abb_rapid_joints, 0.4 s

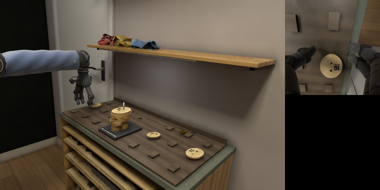R joints 42 -4 -5 50 -24 -91 -45, 986 -100 52, 2 -1 -100, 24 97 0, 77, tips 0 -50 177, 15 49 178, -15 49 178. Torso joints 946. Base. Camera 178 -945 441, 83 48 -28, 50 -86 4
MoveAbsJ [41.9,-4.1,-4.8,50.1,-24.4,-91.1,-45.4], vmax, fine, tool0;
g_MoveTo 76.8;
Set_thumb [0.0,-50.3,176.6];
Set_index [15.2,49.1,178.0];
Set_middle [-15.2,49.0,177.9];
Set_torso [946.4];
Set_base [0.0,0.0,0.0];

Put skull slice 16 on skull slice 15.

MoveAbsJ [42.1,-4.0,-4.7,49.5,-24.4,-90.7,-45.5], vmax, fine, tool0;
g_MoveTo 77.1;
Set_thumb [0.0,-50.9,176.7];
Set_index [15.2,49.6,178.0];
Set_middle [-15.2,49.5,177.9];
Set_base [8.1,-2.3,0.0];
